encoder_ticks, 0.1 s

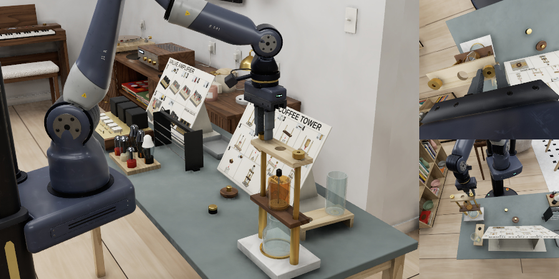R joints 42 30 81 0 68 151, 399 -309 321, -1 0 -100, 22 98 0, 27. Torso joints 573. Base. Camera -497 -1098 762, 63 69 -36, 73 -68 -2
2528,2394,2974,2044,2827,3763,27,573,0,0,2048

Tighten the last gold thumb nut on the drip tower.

2528,2395,2972,2043,2830,3762,23,573,0,0,2048
